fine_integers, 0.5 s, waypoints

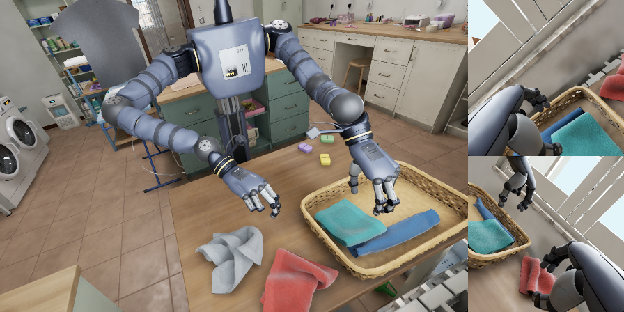R 671 -159 124, 39 18 -90, 82 39 43, 40, tips 15 19 124, 24 74 125, 6 75 125, -10 40 66, -22 39 59. L 769 58 145, 12 -1 -99, -99 5 -12, 60, tips 15 -9 124, 24 -84 125, 7 -85 125, -10 -40 66, -22 -39 59. Base. Camera 1017 -300 584, -78 19 -59, 34 93 -15
67145,-15863,12446,15255,24119,5381,4000,1504,1941,12437,2357,7406,12525,641,7476,12514,-965,4030,6623,-2158,3947,5939,76886,5817,14537,-21105,22093,-1354,6043,1476,-914,12410,2398,-8436,12524,671,-8477,12487,-993,-4020,6638,-2151,-3868,5936,0,0,0

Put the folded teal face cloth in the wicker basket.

67144,-15851,12396,15248,24132,5379,3979,1519,1928,12437,2303,7330,12526,692,7471,12513,-969,3961,6571,-2124,3959,5904,76948,5756,8615,-21009,21998,-1549,6080,1482,-891,12409,2395,-8474,12523,667,-8483,12482,-951,-4024,6632,-2103,-3884,5910,0,-1,1
